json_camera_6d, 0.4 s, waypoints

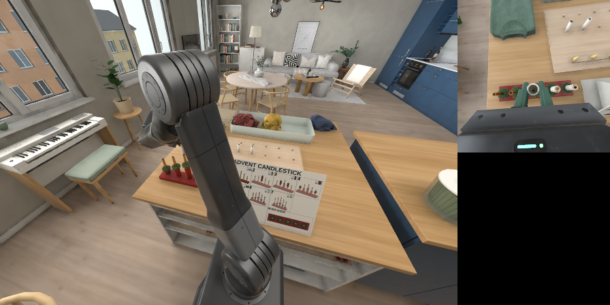R -233 -40 776, 15 32 94, 96 17 -21, 20. Base. Head 15 40. Camera 755, 0 -76 -64
{"arm": {"position": [-0.233, -0.040, 0.776], "rotation": [0.226, -0.931, 0.287, 0.963, 0.170, -0.208], "gripper": 0.020}, "base": [0.000, 0.000, 0.000], "head": [0.256, 0.700]}

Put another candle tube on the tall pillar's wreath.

{"arm": {"position": [-0.239, -0.029, 0.782], "rotation": [0.223, -0.931, 0.289, 0.964, 0.168, -0.204], "gripper": 0.012}, "base": [0.000, 0.000, 0.000], "head": [0.253, 0.700]}
